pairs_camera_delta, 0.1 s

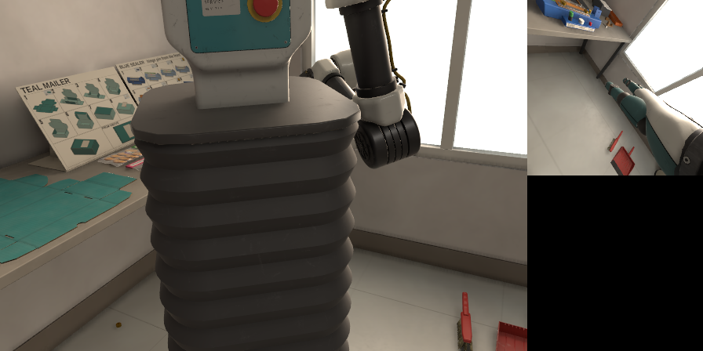R 202 -122 1210, 5 92 39, 5 -39 92, 46, tips 67 90 85, 34 146 93, 6 157 98, -22 145 97, -48 122 84. Base. Camera 1277, -5 -92 -38

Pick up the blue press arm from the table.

grip=-1 thumb thumb_x=+2 thumb_y=-3 thumb_z=+1 index index_x=+0 index_y=-5 index_z=+5 middle middle_x=+0 middle_y=-7 middle_z=+8 ring ring_x=+0 ring_y=-2 ring_z=+2 little little_x=+0 little_y=-2 little_z=+2 | base forward=+0 left=+0 turn_left=+0.0
